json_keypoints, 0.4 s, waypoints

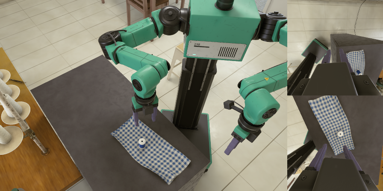R 435 -257 141, 0 0 -100, 42 -91 0, 56. L 509 50 135, 11 -9 -99, 75 -65 14, 29. Camera 888 -207 872, -61 -7 -79, -12 99 0
{"right": {"points": [435.5, -257.6, 260.9, 419.1, -223.0, 141.1, 451.0, -291.4, 140.8]}, "left": {"points": [496.3, 61.1, 254.0, 527.2, 34.2, 138.6, 491.0, 65.7, 131.7]}}

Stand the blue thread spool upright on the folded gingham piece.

{"done": true}
